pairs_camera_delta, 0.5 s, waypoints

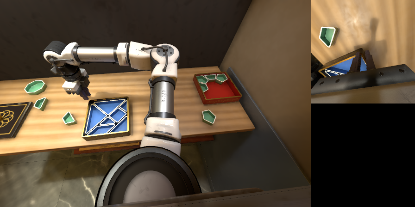R -331 -37 616, 0 59 81, 8 -81 59, 15. Base. Head -6 54. Camera 550, 0 -59 -81

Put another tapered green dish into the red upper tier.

position x=-192 y=+19 z=-13 rotation rx=+0.0 ry=+7.3 rz=+10.3
